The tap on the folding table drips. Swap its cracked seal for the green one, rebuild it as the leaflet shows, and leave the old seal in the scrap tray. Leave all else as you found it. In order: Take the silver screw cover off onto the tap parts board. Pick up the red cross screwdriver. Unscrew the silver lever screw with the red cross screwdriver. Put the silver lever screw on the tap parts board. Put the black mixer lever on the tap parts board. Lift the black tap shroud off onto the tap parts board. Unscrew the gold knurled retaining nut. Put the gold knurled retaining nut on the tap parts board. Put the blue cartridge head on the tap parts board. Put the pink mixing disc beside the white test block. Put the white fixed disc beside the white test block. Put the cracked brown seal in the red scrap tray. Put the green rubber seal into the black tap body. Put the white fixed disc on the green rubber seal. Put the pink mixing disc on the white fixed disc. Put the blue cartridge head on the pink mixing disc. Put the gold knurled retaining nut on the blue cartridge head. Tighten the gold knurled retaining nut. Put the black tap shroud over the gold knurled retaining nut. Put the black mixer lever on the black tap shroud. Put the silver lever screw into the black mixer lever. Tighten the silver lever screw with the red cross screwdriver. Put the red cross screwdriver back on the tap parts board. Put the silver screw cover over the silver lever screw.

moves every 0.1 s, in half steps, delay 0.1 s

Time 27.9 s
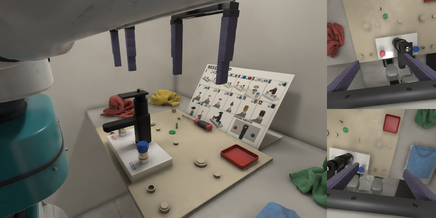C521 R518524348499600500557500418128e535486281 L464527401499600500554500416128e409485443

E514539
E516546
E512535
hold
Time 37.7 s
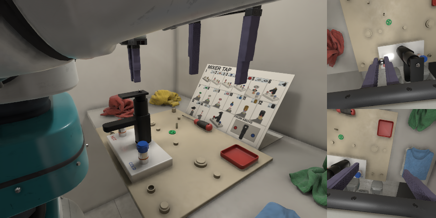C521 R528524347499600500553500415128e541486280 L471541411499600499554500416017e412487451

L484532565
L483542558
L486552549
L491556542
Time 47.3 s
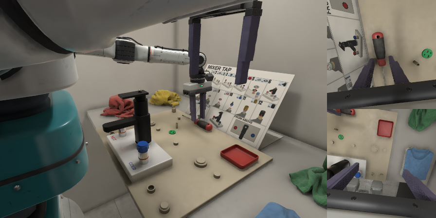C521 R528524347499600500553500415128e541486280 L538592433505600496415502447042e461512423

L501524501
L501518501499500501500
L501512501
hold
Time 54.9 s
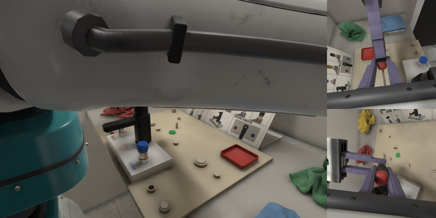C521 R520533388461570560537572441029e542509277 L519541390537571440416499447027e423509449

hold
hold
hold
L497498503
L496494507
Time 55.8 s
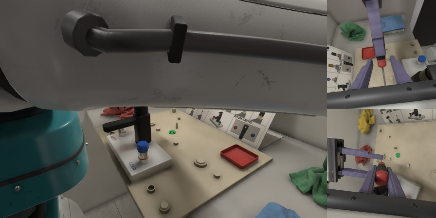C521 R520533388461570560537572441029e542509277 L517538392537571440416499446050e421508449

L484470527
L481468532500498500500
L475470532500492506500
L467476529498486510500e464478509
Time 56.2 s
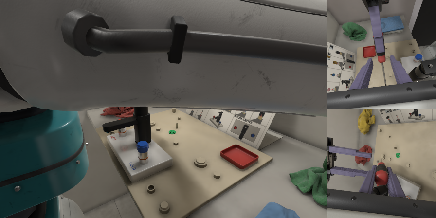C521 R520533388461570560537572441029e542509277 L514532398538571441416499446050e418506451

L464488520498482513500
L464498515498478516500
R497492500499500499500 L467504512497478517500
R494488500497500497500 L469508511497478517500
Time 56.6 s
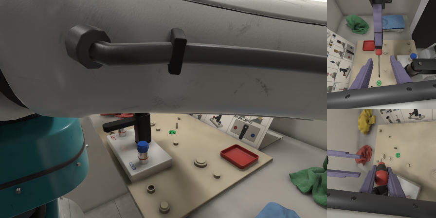C521 R520533388461570560537572441029e542510277 L506529403539574445425491435050e410502452

R494480500493500496500 L469508511497476517500
R493470498492500494500 L469508511497476517500
R490460498489500494500e501452521 L467508512498478516500
R487452498486500491500 L467508512498478516500
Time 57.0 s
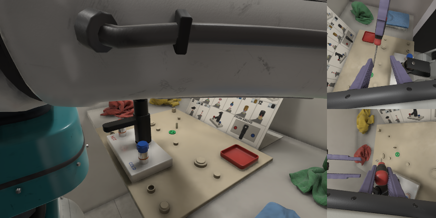C521 R518529388463574557539568438029e542505280 L499530406539578450440481423050e403501453

R487446498485500490500 L467506512497476517500
R486444500485500490500 L466506511497476517500
R484444498485502490500 L467508509497478517500
R477446497483502488500 L467508509497478517500
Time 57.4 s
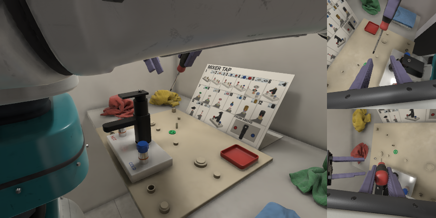C521 R515517388469582548544557431029e541492288 L491532408538581456458473414050e396500453

R472450494482500490500 L467508509497476517500
R466458494480500488500 L466508511498476516500
R461466493480500488500 L464508509498476516500
R453472495480500488500 L466508508497478517500
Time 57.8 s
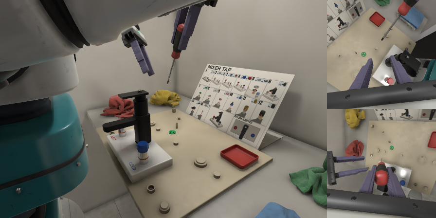C521 R510506387477590536548543423029e536479297 L484534410535585461478467408050e390499452

R449480493481500485500 L467508509497478517500
R445488492481500485500 L467508509497476517500
R442490489480500488500 L466508511495476515500
R442490489482500490500e455454534 L464508509497478517500
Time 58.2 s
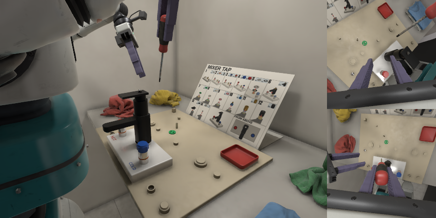C521 R498501385487597521551525418029e528468307 L476535412531588465500463407050e386498451

R444490490482500490500e450446529 L464506509497478517500
R449488490482498490500e446448527 L467506509498476516500
R456490492486500491500e450456520 L467506509498476516500
R463494496490500493500e459470517 L469506508498478516500
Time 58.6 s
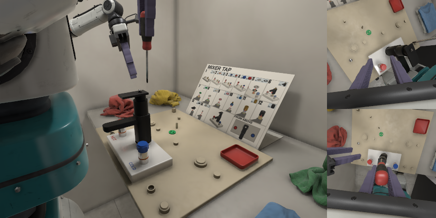C521 R486499383495600507553508416029e516458314 L468537414526591468521462410050e381497450

R475496497493500496500e471482514 L469508505497480514500
R486496497494500497500e480486508 L472508505497482514500
R493498498e489492503 L476506507498484513500
Re497496500 L482504504498488510500
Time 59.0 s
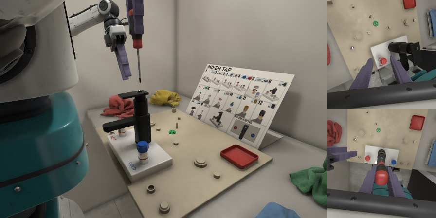C521 R480498382500600500553500415029e509452316 L461538415521593470539464416050e377497449

L486502503498490507500
L487502501500492506500
L490500501498494504500
L494498503500496503500
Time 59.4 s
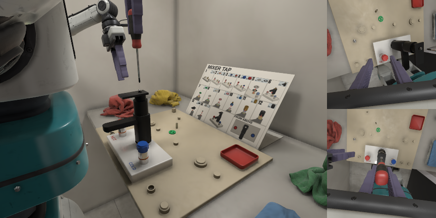C521 R480498382500600500553500415029e509452316 L458539416518594471548466419050e375497448

hold
L500500500500500500500
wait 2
R500502500
R500506500
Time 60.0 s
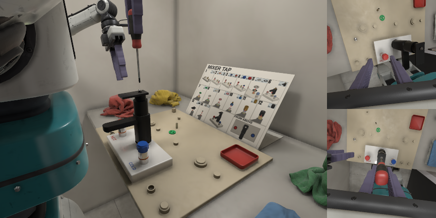C521 R480498382500600500553500415029e509452316 L457539416518594471550466421050e375497448

R500510500
R500510500
R500510500
R500510500
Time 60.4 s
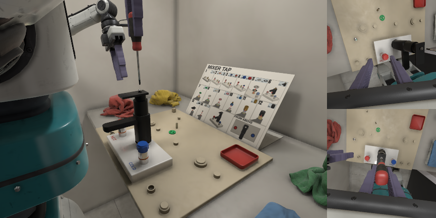C521 R480500382500600500553500415029e510453316 L457539416518594471550466421050e375497448

R500510500
R499508499
R499504499
hold
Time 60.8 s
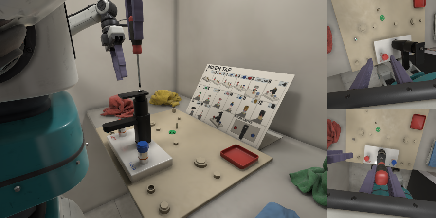C521 R480502382500600500553500415029e511454316 L457539416518594471550466421050e375497448

hold
hold
hold
hold
hold
hold
R500498500
hold
R500498500
R500498500
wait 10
R500502500
hold
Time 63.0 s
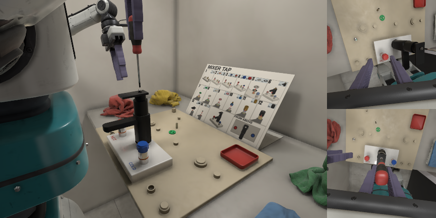C521 R480502382500600500553500415029e511453316 L457539416518594471550466421050e375497448

R500504500
hold
R500502500
R500502500
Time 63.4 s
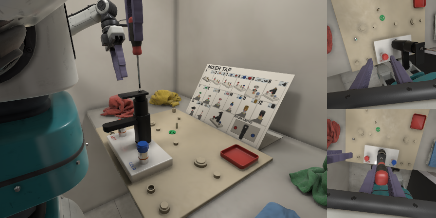C521 R480503382500600500553500415029e511454316 L457539416518594471550466421050e375497448

R500504500
R500504500
hold
R500502500
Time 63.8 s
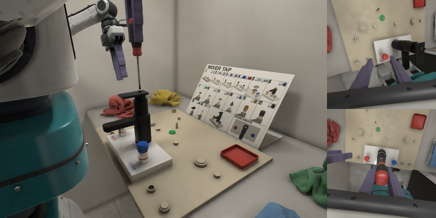C521 R480503382500600500553500415029e511454316 L457539416518594471550466421050e375497448

R500504500
R500504500
R500504500
hold
hold
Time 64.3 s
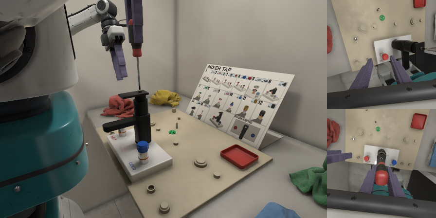C521 R480504382499600500553500415029e511454316 L457539416518594471550466421050e375497448

R500500500
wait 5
R500502500
hold
R501504501
hold
R500504500
hold
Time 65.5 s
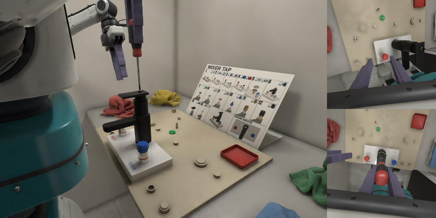C521 R480504382499600500553500415029e512454316 L457539416518594471550466421050e375497448

hold
hold
R500502500
hold
R501504501
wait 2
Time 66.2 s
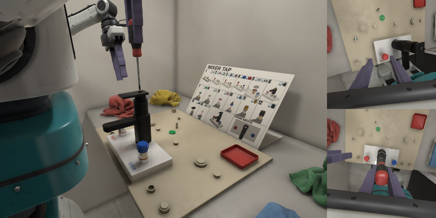C521 R479504382500600500553500415029e512454316 L457539416518594471550466421050e375497448

hold
R501502501
R501504501
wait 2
R500504500
hold
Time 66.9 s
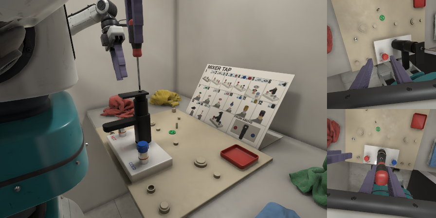C521 R480504382499600500553500415029e512455316 L457539416518594471550466421050e375497448

hold
R500502503
hold
R499504501
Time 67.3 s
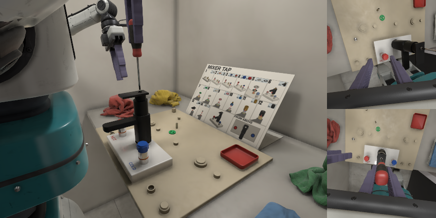C521 R479504382499600500553500415029e511454317 L457539416518594471550466421050e375497448

R500504500
hold
hold
R500502500
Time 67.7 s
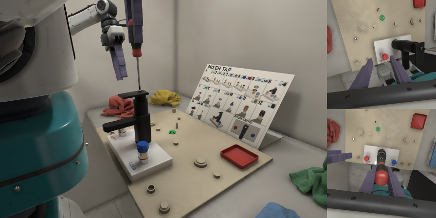C521 R479504382500600500553500415029e511454317 L457539416518594471550466421050e375497448

R501502499
R501504499
hold
hold
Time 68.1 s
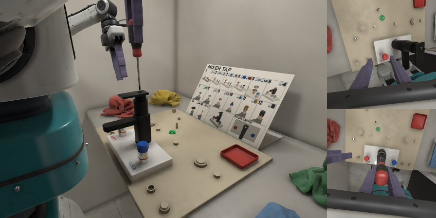C521 R479504381499600500553501415029e512454316 L457539416518594471550466421050e375497448

hold
R501502501
hold
R500504500
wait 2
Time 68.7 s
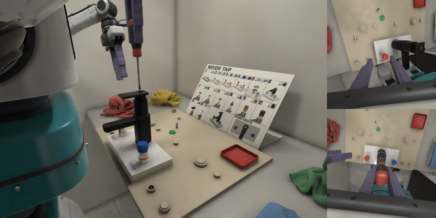C521 R479504382499600500553500415029e512455316 L457539416518594471550466421050e375497448

hold
R501502501
hold
hold
hold
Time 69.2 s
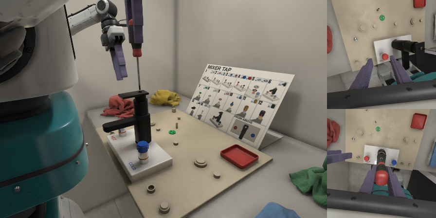C521 R480504382499600500553500415029e512455316 L457539416518594471550466421050e375497448

R500498500500500500500
hold
R500496500
R500494500
R501494501499500501500
hold
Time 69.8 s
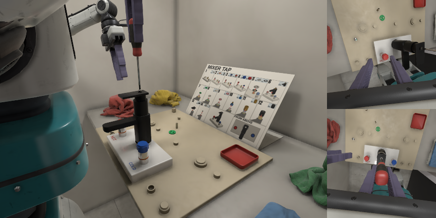C521 R480503382499600500553500415029e511454316 L457539416518594471550466421050e375497448

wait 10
R500500500
hold
hold
hold
hold
hold
hold
hold
hold
hold
R499500501
hold
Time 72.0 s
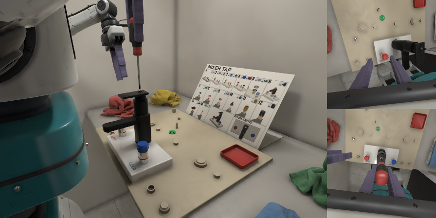C521 R480503382499600499553500415029e511455317 L457539416518594471550466421050e375497448

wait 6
R500498500
R500496500
R500494500
R500494500
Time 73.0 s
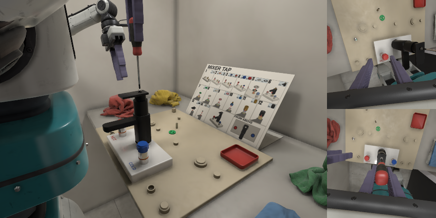C521 R480503382499600499553500415029e511454317 L457539416518594471550466421050e375497448

R499496501
hold
R500498500
hold
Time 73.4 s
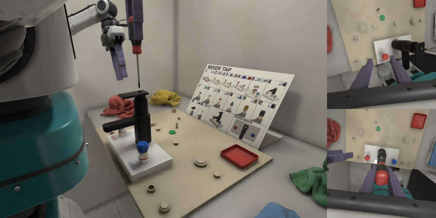C521 R479502382499600499553500415029e510454317 L457539416518594471550466421050e375497448

R500500500500520500500
R500500500500554500500
R500498500500576500500
R503498500500582500500
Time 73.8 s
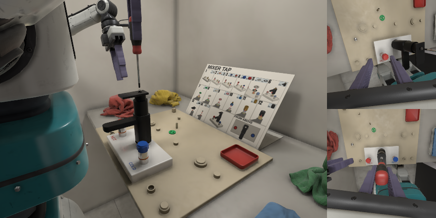C521 R479502382499600499528500404029e510453317 L457539416518594471550466421050e375497448

R500500500500582500500e488476487
R500500500500582500500
R499500499501582499500
R499500499501584499500
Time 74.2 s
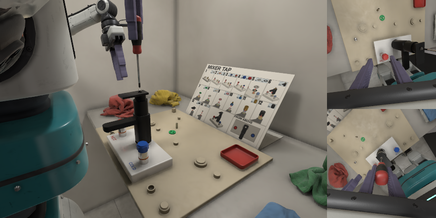C521 R479502382499600500466500406029e507448314 L457539416518594471550466421050e375497448

R500500500500584500500
R500500503500582500500e479480490
R501500501500582500500e476478490
R500498500500584500500e479478490
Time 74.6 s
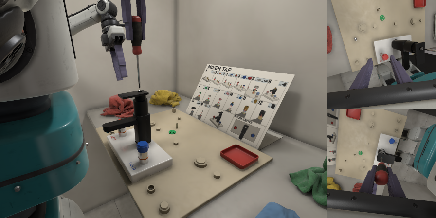C521 R479502383500600501416500445029e504444312 L457539416518594471550466421050e375497448

R500498500500584500500e478480491
R501500499500582500500e475480491
R503500500500582500500
R500500500500584500500
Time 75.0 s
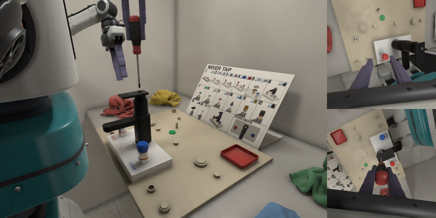C521 R479502383500600501400500506029e499440310 L457539416518594471550466421050e375497448

R500498500500584500500
R500498500500582500500
R499500501499582499500
R499500501499584499500e460482496
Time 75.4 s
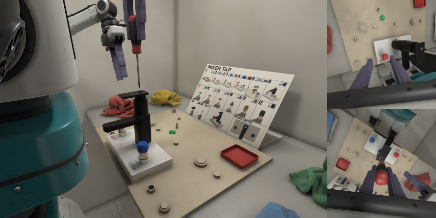C521 R479502383500600501424500565029e493436308 L457539416518594471550466421050e375497448

R499498499501564499500
R499498496501530499500
hold
hold
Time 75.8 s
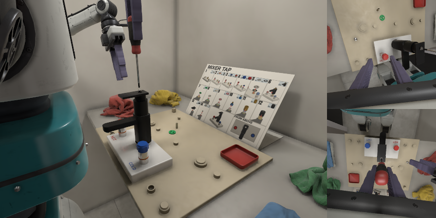C521 R479502383501600501453500588029e487433307 L457539416518594471550466421050e375497448

hold
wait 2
R501500501499500501500
hold
hold
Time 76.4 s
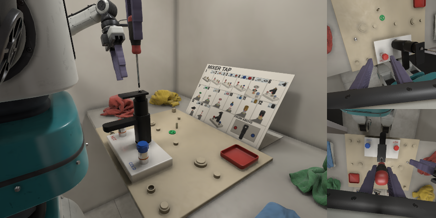C521 R479502383501600500453500588029e488433308 L457539416518594471550466421050e375497448

hold
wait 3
R501500499
hold
R500500500
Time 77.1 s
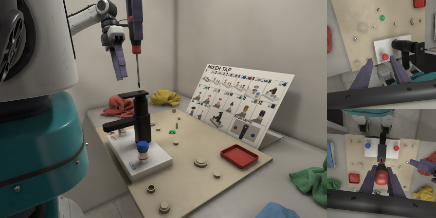C521 R480502383501600500453500588029e488433308 L457539416518594471550466421050e375497448

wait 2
R500500500
R500504500
R500506500
R500506500
R500504500
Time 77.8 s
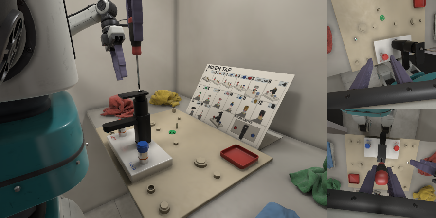C521 R479503383501600500453500588029e488434308 L457539416518594471550466421050e375497448

R500504500
R500504500
R500506500
R500506500
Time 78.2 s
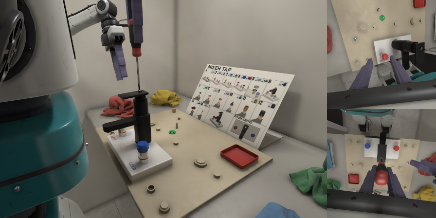C521 R479504383501600500453500588029e488434308 L457539416518594471550466421050e375497448

R500506500
hold
hold
R501500501
hold
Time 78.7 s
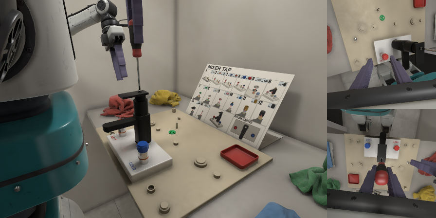C521 R480504383501600500453500588029e488434308 L457539416518594471550466421050e375497448

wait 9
R500502500
hold
R500504500
R500504500500496500500
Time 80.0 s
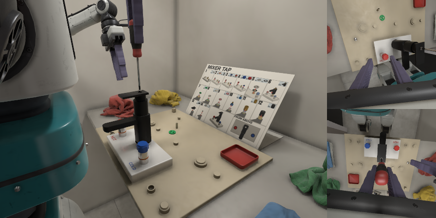C521 R480504383501600500453500588029e488434308 L457539416518594471550466421050e375497448

R500504500500490500500
R500504500500486500500
R500504500500484500500
R500504500500486500500
